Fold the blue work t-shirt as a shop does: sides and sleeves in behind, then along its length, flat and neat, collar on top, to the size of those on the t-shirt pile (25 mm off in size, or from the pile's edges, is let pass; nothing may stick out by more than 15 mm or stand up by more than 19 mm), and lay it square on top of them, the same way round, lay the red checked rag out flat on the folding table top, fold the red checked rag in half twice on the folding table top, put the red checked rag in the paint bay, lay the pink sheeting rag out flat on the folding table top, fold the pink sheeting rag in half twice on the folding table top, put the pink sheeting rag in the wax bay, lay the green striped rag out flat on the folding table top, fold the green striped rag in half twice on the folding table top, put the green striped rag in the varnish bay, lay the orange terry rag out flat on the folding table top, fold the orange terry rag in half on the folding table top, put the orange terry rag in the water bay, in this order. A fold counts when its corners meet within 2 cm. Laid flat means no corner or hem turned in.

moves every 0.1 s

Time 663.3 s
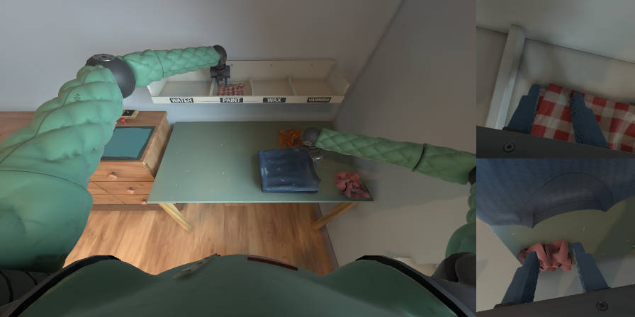C553 R607671380547588500501500600041e672583299 L475622497500589546600500500037e407549365 E500552

hold
hold
L499498498501500499494
L498498498
L497499499500500500500
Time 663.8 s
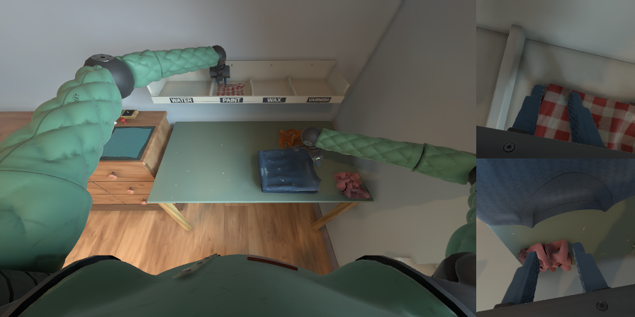C553 R607671380547588500501500600041e672583299 L475622497500588547600500500031e406550365 E500552

hold
L499498498500500500494
hold
L498498498500500500490
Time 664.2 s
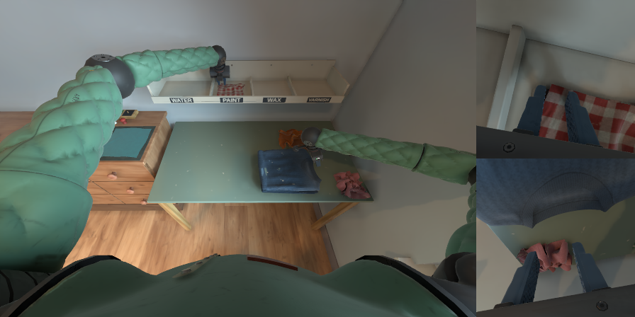C553 R607671380547588500501500600041e672583299 L475622497500588547600500499016e406550365 E500552

L498499498500500500494
L498499498500500500497
hold
L498498498500500500490
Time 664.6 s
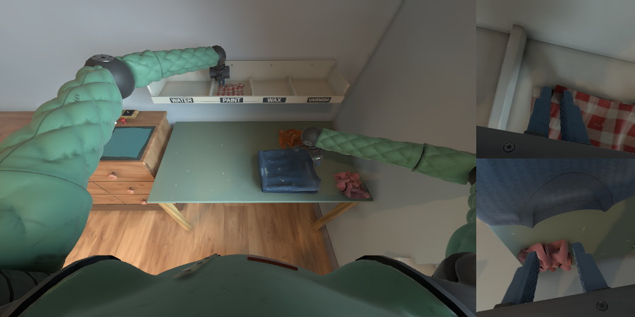C553 R607671380547588500501500600041e672583299 L474622497500589546600500499009e406550365 E500552

hold
L498498498500500500495
hold
L497500498
